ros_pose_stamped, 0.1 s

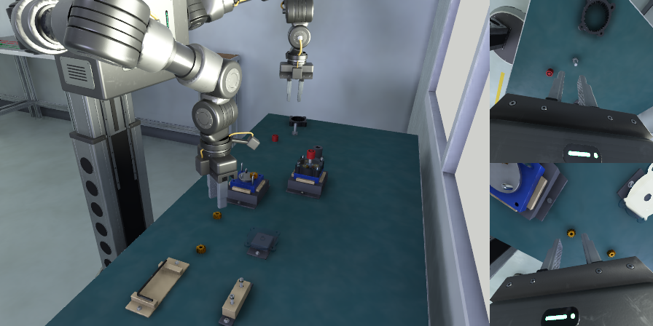R 467 -175 58, 0 0 -100, 87 -50 0, 38. L 413 390 140, 0 -1 -100, 89 45 0, 26. Base. Camera 864 -739 515, -44 77 -47, 86 50 1
right_pose: {position: {x: 0.4670, y: -0.1749, z: 0.0578}, orientation: {x: 0.866, y: 0.499, z: -0.001, w: 0.001}}
right_gripper: {position: 0.0378}
left_pose: {position: {x: 0.4130, y: 0.3900, z: 0.1403}, orientation: {x: 0.522, y: 0.853, z: -0.003, w: 0.002}}
left_gripper: {position: 0.0257}
base: {forward: 0.0000, left: 0.0000, turn_left: 0.000}

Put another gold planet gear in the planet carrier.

right_pose: {position: {x: 0.4668, y: -0.1744, z: 0.0574}, orientation: {x: 0.867, y: 0.499, z: -0.002, w: 0.002}}
left_pose: {position: {x: 0.4021, y: 0.4499, z: 0.1432}, orientation: {x: 0.533, y: 0.846, z: -0.001, w: -0.002}}
